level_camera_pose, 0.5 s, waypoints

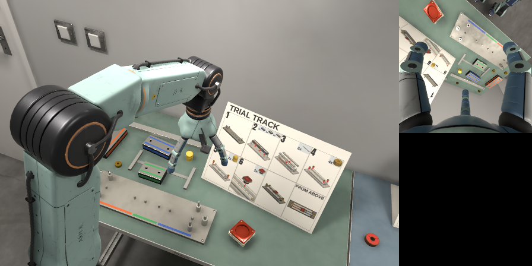R 29 692 599, 0 100 0, -95 0 31, 142, tips 0 -82 147, 71 41 147, -71 41 147. Base. Camera 1011, 4 71 70, 100 -6 0
R507673400500600500405500531142t500500500i500500500m500500500 B500500500

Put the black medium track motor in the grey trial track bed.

B512559486
